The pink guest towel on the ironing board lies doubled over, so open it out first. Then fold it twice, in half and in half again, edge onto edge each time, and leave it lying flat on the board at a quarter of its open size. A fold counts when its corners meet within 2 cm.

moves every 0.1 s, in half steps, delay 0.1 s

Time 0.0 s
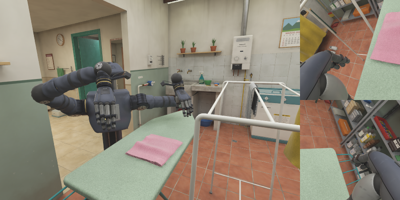C514 R459555392500600500528500404096t515488623i521606624m504606625r487607622l472604602e375531423 L544574476500600500473500596096t515512623i521394624m504394625r487393622l472396602e555577558

hold
R500498500 L500498500
R500494500e500494500 L500492500e500494500
R500486500e500486500 L500486500e500486500
R498478501e500478500 L500480500e498478501
R498472501e500472500 L498474501e498472501
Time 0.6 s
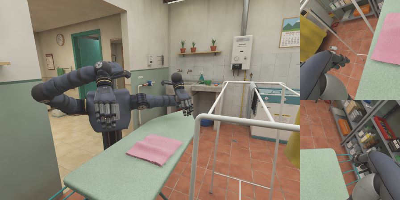C514 R459553392500600500528500404096t515488623i521606624m504606625r487607622l472604602e375528423 L544572476500600500472500596096t515512623i521394624m504394625r487393622l472396602e555575558

R498466501e500466500 L498466501e500466500
R500460500e500462500 L500460500e502462499
R500456500e501458502 L500454500e501458497
R500450500e502454503 L500448500e503454493
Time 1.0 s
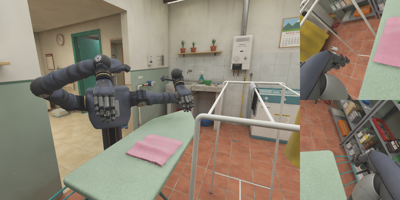C514 R459545392500600500528500404096t515488623i521606624m504606625r487607622l472604602e375520423 L544564476500600500472500596096t515512623i521394624m504394625r487393622l472396602e555567558

R500452500e501456502 L500452500e502456496
R500458500e500458500 L500458500e500458500
R500460500e500460500 L498460501e498458501
R500462500e499462498 L498462501e498460501
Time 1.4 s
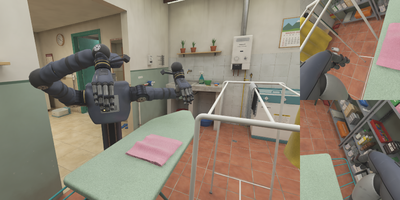C514 R459535392500600500528500404096t515488623i521606624m504606625r487607622l472604602e375511424 L544554476500600500472500596096t515512623i521394624m504394625r487393622l472396602e556557557

R498458501e500458500 L500458500e500458500
R498460501e500458500 L500458500e500460500
R500458500e500458500 L499458498e502458499
R500456500e500458500 L500458500e500458500
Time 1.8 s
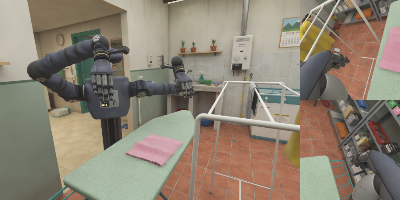C514 R459526392500600500528500404096t515488623i521606624m504606625r487607622l472604602e375502424 L544546476500600500472500596096t515512623i521394624m504394625r487393622l472396602e556549557

R500458500e500458500 L500458500e500458500
R500460500e499460498 L498460501e498460501
R500458500e499458498 L498458501e500458500
R500454500e500454500 L500454500e500454500
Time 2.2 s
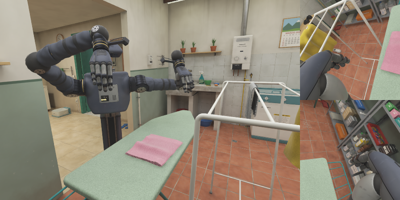C514 R459517392500600500528500404096t515488623i521606624m504606625r487607622l472604602e375493424 L544537476500600500472500596096t515512623i521394624m504394625r487393622l472396602e556540557

R498452501e498454501 L500452500e500452500
R498456501e500456500 L500456500e500454500
R500458500e500458500 L500458500e500458500
R499456498e500458500 L500456500e500458500
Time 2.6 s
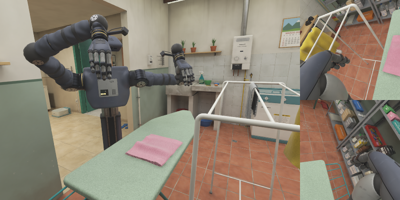C514 R459508392500600500528500404096t515488623i521606624m504606625r487607622l472604602e375484424 L544527476500600500472500596096t515512623i521394624m504394625r487393622l472396602e556530557

R500456500e500458500 L500456500e500458500
R500458500e500458500 L498458501e500458500
R500462500e500458500 L498460501e498460501
R500458500e500458500 L500458500e500458500
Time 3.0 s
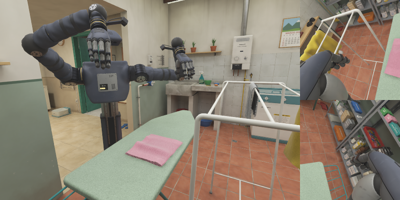C514 R459499392500600500528500404096t515488623i521606624m504606625r487607622l472604602e375475424 L544518476500600500472500596096t515512623i521394624m504394625r487393622l472396602e556521557

R498458501e500458500 L500458500e500458500
R498460501e500460500 L499460498e500458500
R500462500e500460500 L499462498e500460500
R500458500e500458500 L500458500e500460500
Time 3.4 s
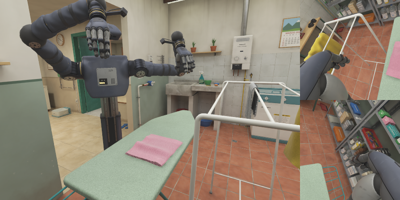C514 R459490392500600500528500404096t515488623i521606624m504606625r487607622l472604602e375466424 L544509476500600500472500596096t515512623i521394624m504394625r487393622l472396602e556512557

R500456500e500458500 L498456501e500458500
R500456500e500458500 L498456501e500458500
R498458501e500458500 L500458500e500458500
R498460501e499458498 L500460500e498460501
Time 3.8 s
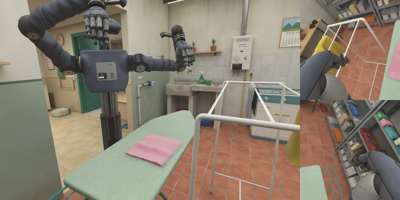C514 R459481392500600500528500404096t515488623i521606624m504606625r487607622l472604602e375457424 L544500476500600500472500596096t515512623i521394624m504394625r487393622l472396602e556503557

R499456498e500456500 L500456500e500456500
R499456498e500456500 L500454500e500456500
R500456500e500456500 L500456500e500456500
R500458500e500456500 L498458501e498458501
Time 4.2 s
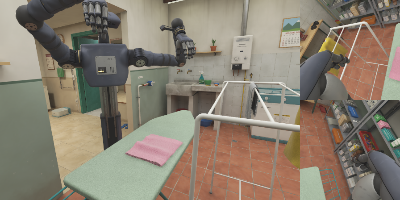C514 R459472392500600500528500404096t515488623i521606624m504606625r487607622l472604602e375447424 L544491476500600500472500596096t515512623i521394624m504394625r487393622l472396602e556494557

R500456500e500456500 L498456501e500456500
R498456501e500458500 L500456500e500456500
R498460501e499460498 L500460500e499460503
R500468500e498462497 L500468500e497464507
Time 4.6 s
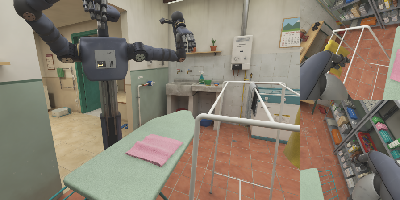C514 R459462392500600500528500404096t515488623i521606624m504606625r487607622l472604602e375438423 L544482476500600500472500596096t515512623i521394624m504394625r487393622l472396602e555485557

R500476500e498468497 L500476500e497470507
R500482500e499480498 L500482500e499480503
R500488500e500490500 L500488500e500488500
R500494500
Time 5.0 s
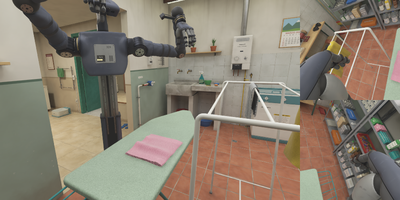C514 R459458392500600500528500404096t515488623i521606624m504606625r487607622l472604602e375434423 L544477476500600500472500596096t515512623i521394624m504394625r487393622l472396602e555480558

hold
hold
hold
R500500500 L498498501
R505506504505500497500
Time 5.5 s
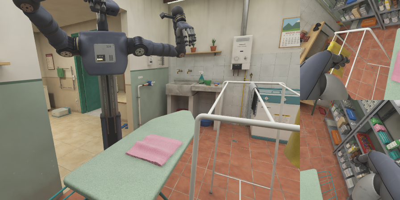C514 R459458392500600500528500404096t515488623i521606624m504606625r487607622l472604602e375434423 L544477476500600500472500596096t515512623i521394624m504394625r487393622l472396602e555480558

R514518510510500491500
R523530516519502485500e498514494
R532542522529504478500e497518492
R539550529538506474500e499526488
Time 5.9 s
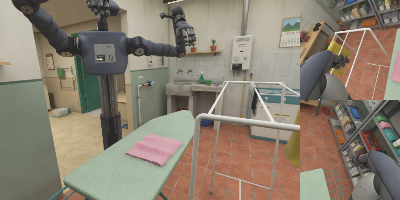C514 R463462395508599510527508404096t515488623i521606624m504606625r487607622l472604602e375437422 L544477476500600500472500596096t515512623i521394624m504394625r487393622l472396602e555480558

R547556538546510469500e499536484
R554556548556514465500e498542482
R557552556566520462500e498548482
R558546557576526463500e498554482
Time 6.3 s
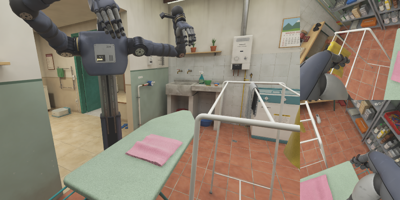C514 R475474406532584543524536410096t515488623i521606624m504606625r487607622l472604602e375445418 L544477476500600500472500596096t515512623i521394624m504394625r487393622l472396602e555480558

R560538556588534462500e495562482
R559528552596540464500e492562484
R556518540607548469500e493568486
R551512521617554474500e494576487
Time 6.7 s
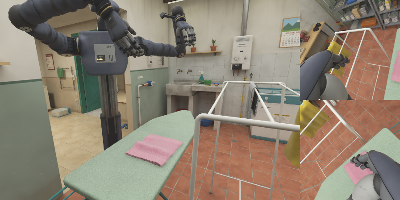C514 R489479418565532569520580444096t515488623i521606624m504606625r487607622l472604602e374458415 L544477476500600500472500596096t515512623i521394624m504394625r487393622l472396602e555480558

R545512499626558480500e492576491
R538520474631562486500e489580495
R529534454638564494500e487580499
R520558436643564500500e488582503
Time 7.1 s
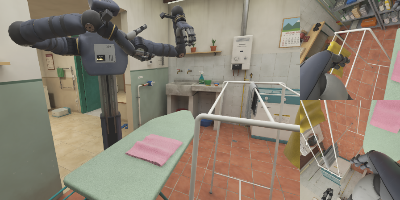C514 R499480415590470532524594522096t515488623i521606624m504606625r487607622l472604602e372475414 L544477476500600500472500596096t515512623i521394624m504394625r487393622l472396602e555480558

R506584423645564504500e484584508
R493614422645564508500e486582512
R480642431646562512500e484578516
R470666445643564515500
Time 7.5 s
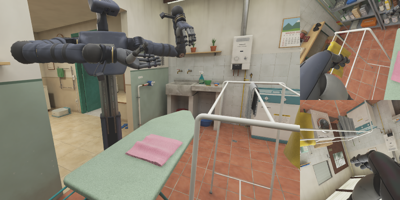C514 R500501396587482455549534580096t515488623i521606624m504606625r487607622l472604602e369492416 L544477476500600500472500596096t515512623i521394624m504394625r487393622l472396602e555480558

R463680467633564519500
R459678489620562520500
R456670510607560522500
R454660531596558524500
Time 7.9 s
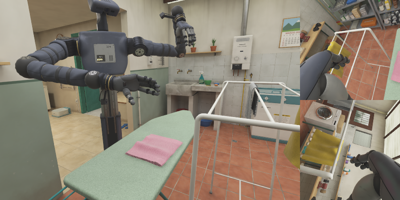C514 R491541389556550434582474551096t515488623i521606624m504606625r487607622l472604602e368506421 L544477476500600500472500596096t515512623i521394624m504394625r487393622l472396602e555480558

R451646545586554524500e501546523
R449630556576548523500
R449614561567544525500
R453596563559538523500e502530518
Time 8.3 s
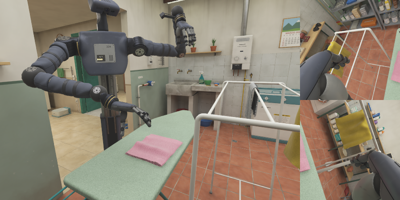C514 R479573401523590464597475498096t515488623i521606624m504606625r487607622l472604602e368515426 L544477476500600500472500596096t515512623i521394624m504394625r487393622l472396602e555480558

R458576560548532521500e500522514
R463560552537526519500e501518512
R470544542529520514500
R481528530519514511500
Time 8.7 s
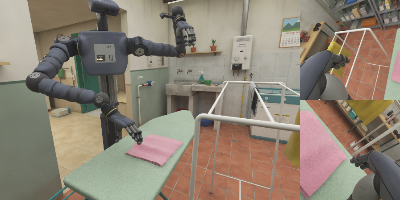C514 R470589414504600493595494471096t515488623i521606624m504606625r487607622l472604602e367520429 L544477476500600500472500596096t515512623i521394624m504394625r487393622l472396602e555480558

R488514515512508507500
R496504505
hold
hold
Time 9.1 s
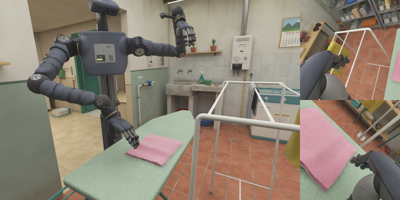C514 R467592417500600501594500466096t515488623i521606624m504606625r487607622l472604602e367520429 L544477476500600500472500596096t515512623i521394624m504394625r487393622l472396602e555480558

hold
L502502499500498500500
L506510498501496502500
L512520499501492502500
L520530501502488503500
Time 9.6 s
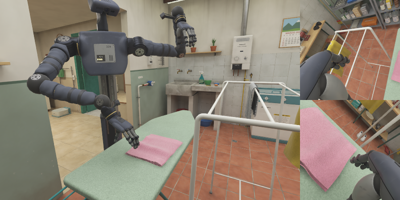C514 R467592417500600500594500466096t515488623i521606624m504606625r487607622l472604602e368520429 L545479476499600500469499595096t515512623i521394624m504394625r487393622l472396602e555481559

L526538499505484504500e495520511
L532548500505480504500e493524507
L534560501505478504500e490530509
L536572503508476504500e488534511
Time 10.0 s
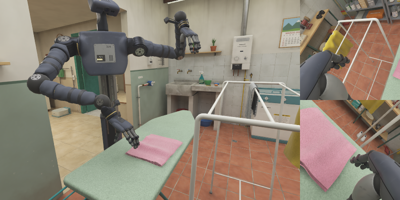C514 R468592417500600500594500466096t515488623i521606624m504606625r487607622l472604602e368520429 L552489476496600504457495590096t515512623i521394624m504394625r487393622l472396602e553486561

L537582504509474506500e486536515
L533592506509474506500e482540517
L528602510509472503500e480544516
L522610512511472502500e478546515
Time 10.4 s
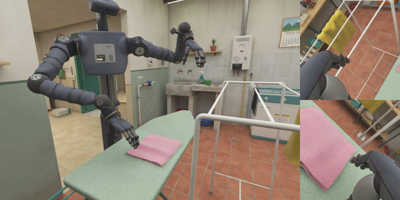C514 R468592417500600500594500466096t515488623i521606624m504606625r487607622l472604602e368520429 L559509477490599509440487579096t515512623i521394624m504394625r487393622l472396602e549494564

L513616513512474504500e476552514
L503622512512478504500e472556509
L491624511511480502500e468558507
L478626510511482502500e467558508
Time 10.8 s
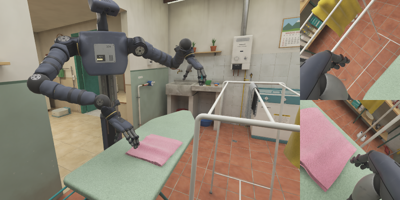C514 R468592417500600500594500466096t515488623i521606624m504606625r487607622l472604602e368520429 L560534480485598516428478566096t515512623i521394624m504394625r487393622l472396602e544505566

L464624507508486502500e465558505
L453620505508490502500e462558501
L441612501507494500500e460556498
L432604495506496501500e459554494
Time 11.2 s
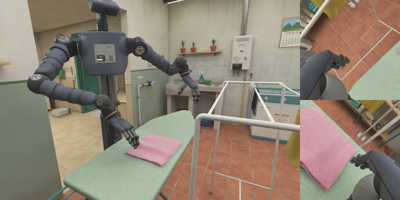C514 R468592417500600500594500466096t515488623i521606624m504606625r487607622l472604602e367520429 L550560482482596521423473558096t515512623i521394624m504394625r487393622l472396602e536517566

L422596492e460550491
L416586489501502502500e462546490
L411574486500504500500
L411562483497506499500
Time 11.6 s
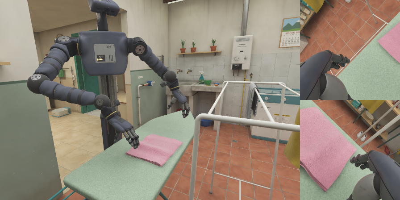C514 R468592417500600500594500466096t515488623i521606624m504606625r487607622l472604602e368520429 L533579479482596523424472558096t515512623i521394624m504394625r487393622l472396602e528528564

L413552482496506501500e465536487
L416542482494506502500e469530487
L421534483494508502500e472526487
L428526483494508502500e473522489
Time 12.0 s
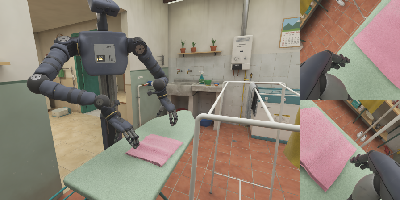C514 R467592417500600500594500466096t515488623i521606624m504606625r487607622l472604602e368520429 L515588475483596520427474563096t515512623i521394624m504394625r487393622l472396602e521535561

L439518485494506502500e478518488
L451512488494504502500e482516491
L460508491497504502500e486512493
L474506493498504501500e492506496
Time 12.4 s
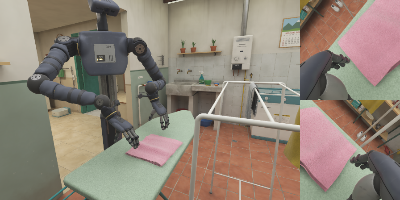C514 R467592417500600500594500466096t515488623i521606624m504606625r487607622l472604602e368520429 L504591472483597517430475567096t515512623i521394624m504394625r487393622l472396602e517538559

L489502498
L496500501
hold
hold
R503504505t500502501i500498501m500498500r500498500l500498501 L499504496496500498500t500498501i500502501m500502500r500503500l500502501
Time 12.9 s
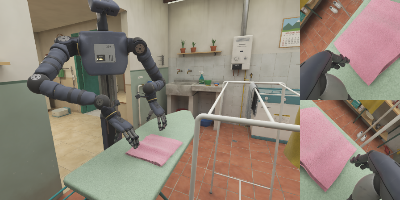C514 R468592417500600500594500466096t515488623i521606624m504606625r487607622l472604602e368520429 L502592472483597517430476568096t515512623i521394624m504394625r487393622l472396602e516539559

R507508510499502498500t500510501i500490501m500489500r500489500l500492504 L496508491493500493500t500490501i500510501m500511500r500511500l500508504
R513516515498502497500t500511501i500489501m500488500r500488500l500492504 L494516487488500489500t500489501i500511501m500512500r500512500l500508504
R517520522497502495500t500513500i500487500m500488500r500488500 L492520481484502484500t500487500i500513500m500512500r500512500
R518522524497502495500t500511500i500490500m500489500r500489500l501495503 L491522480483502482500t500489500i500510500m500511500r500511500l501505503
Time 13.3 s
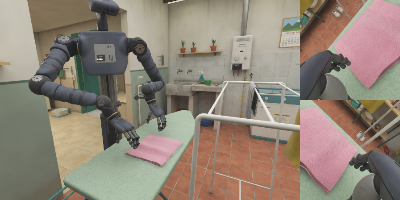C514 R470594419502600499594498465083t515498624i521595626m504596625r488596622l472597606e369524432 L501594470488599511429484569083t515502624i521405626m504404625r488404622l472403606e513540559

R518522524498502494500t500511501i500495501m500497500r500494500l501494503 L491522480480502482500t500489501i500505501m500503500r500506500l501506503
R517522522t500504500i500498500m500498500r500498500l501493503 L489524481482502483500t500496500i500502500m500502500r500502500l501507503
R515522519498500497500t500508500i500497500m500498500r500498500 L490522482485500486500t500492500i500503500m500502500r500502500
R508522512t501519498i500490499m500494499 L495520489492500491500t501481498i500510499m500506499
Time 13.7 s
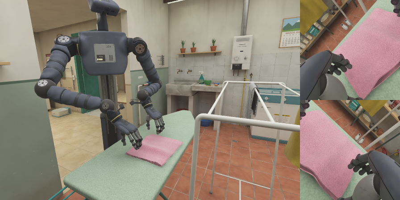C514 R474599424505600498593495464066t515508625i521588626m504590625r488589622l473590609e372529436 L500599465501600498430502571066t515492625i521412626m504410625r488411622l473410609e507543560

R503522505499502498500t500501500i500500499m500499500 L498520494495500496500t500499500i500500499m500501500
R502520503t500493500i500502500m500499500l499501500 L499520498t500507500i500498500m500501500l499499500
R501520502 L500520500
R500520500 L500520500
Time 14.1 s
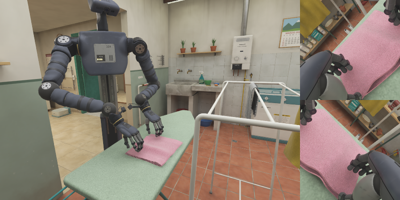C514 R475603425506600497593493463060t515511625i521586625m504587625r488587622l473588609e373531439 L500603463504600495430506571060t515489625i521414625m504413625r488413622l473412609e505543560

R500518500 L500518500
R500514500 L500514500
R500510500 L500510500
hold
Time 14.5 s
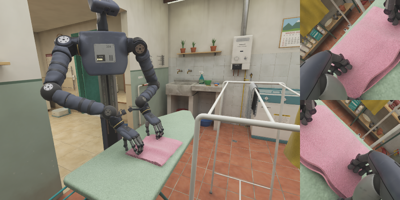C514 R475607425506600497593493463064t515507624i521587626m504586625r488587622l472589609e374532440 L500606463504600495430507571064t515493624i521414626m504414625r488413622l472411609e504544560

hold
Ri500499500
Rt500504500i500496500m500496500r500496500l500497500 Lt500496500i500504500m500504501r500504500l500502500
Rt500505500i500496500m500495500r500495500 Lt500495500m500505501r500505500l500503500
R497502499i500495500r500495500l500497500 L500502500i500504500m500505500r500505500l500503500
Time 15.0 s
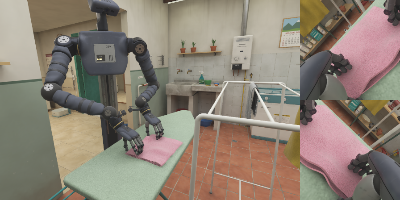C514 R475607425507600497593493463062t515509624i521586626m504586625r488585622l472587610e374532440 L500607463505600494430507571062t515491624i521414626m504414625r488415622l472412610e504544560

R497502499t500504500m500495500r500495500l500496500 Lt500495500i500505500m500505500r500505500l500504500
Rt500504500i500495500m500495500r500495500l500496500 Lt500496500m500505500r500505500l500504500e508500497
Rt500504500i500495500m500495500r500495500l500496500 Lt500496500i500505500m500505500r500505500l500504500
Rt500504500i500495500m500495500r500495500l500496500 Lt500496500i500505500m500505500r500505500l500504500
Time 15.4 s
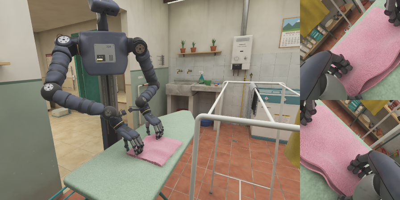C514 R475607425507600497593493463054t515514624i521583626m504582625r488579622l472582610e374532440 L500606463505600494430507571054t515486624i521417626m504417626r488422622l472418610e505544559

Rt500504500i500495500m500495500r500495500l500496500 Lt500496500m500505500r500505500l500504500
Rt500504500i500495500m500495500r500495500l500496500 Lt500496500i500505500m500505500r500505500l500504500
Rt500504500i500495500m500495500r500495500l500496500 Lt500496500i500505500m500505500r500505500l500504500
Rt499504500i500495500m500495500r500495500l500496500 Lt499496500m500506500r500505500l500504500
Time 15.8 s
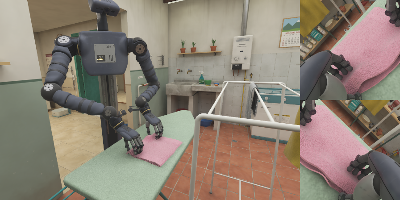C514 R475607425507600497593493463046t516518624i521579626m504579625r488573622l472577609e374532440 L500606463505600494430507571047t516482624i521420626m504419626r488428622l472422609e505544559

Rt499504500i500494500m500495500r500495500l500496500 Lt499496500i500505500r500505500l500504500
Rt500504500i500494500m500495500r500495500l500496500 Lt500496500i500505500m500506500r500505500l500504500
Rt500504500i500494500m500494500r500495500l500496500 Lt500495500i500506500m500506500r500505500l500504500
Rt500504500i500493500r500495500l500495500 Lt500495500i500506500r500505500l500505500
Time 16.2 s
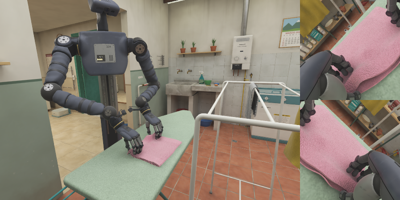C514 R475606425507600497593493463038t515522625i521575626m504576626r488567622l472573610e374532440 L500606463505600494430507571041t515479625i521423626m504422626r488434622l472427610e505544559

Rt500505500i500493500m500494500r500495500l500495500 Lt500495499i500507499m500507499r500505500l501505500
Rt500505500i500492499m500494499r500494500l500495500 Lt500494499i500508499r500505500l501506500
Rt500505500i500491499m500493499r500494500l500494500 Lm500507499r500505500l500506500
Rt500505500i500491499m500493499r500494500l500494500 Lr500505500l500506500
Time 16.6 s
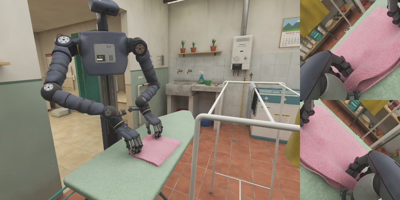C514 R475606425507600497593493463029t515527625i521570626m504571626r488561622l472567610e374532440 L500606463505600494430507571034t515475624i521427626m504426626r488440622l473434610e505544559

Rt500505500r500494499l501494500 Li500506500m500506500r500506500l500506500
Rt500505500i500498500m500495500r500494499l501494500 Lt500495500m500506500r500506499l500506500
Rt500506499m500495500r500494499l500494500 Li500506500r500507499l500506500
Rt500507499i500499499m500495500r500494500l500494500 Lt500494500i500508499m501507499r500506499l500506500
